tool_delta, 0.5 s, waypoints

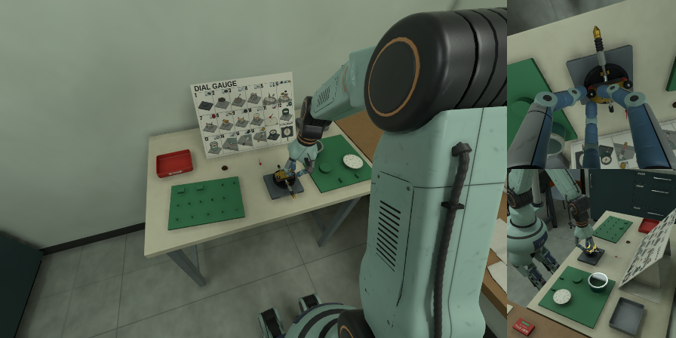R 147 561 461, -9 100 0, -88 -8 46, 18, tips 0 -17 147, 15 9 147, -15 8 147. Base. Head -17 50. Camera 649, 0 77 64, 100 0 0

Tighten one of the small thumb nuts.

R500500505499499364491t500505500i495497500m504498500 B500500500
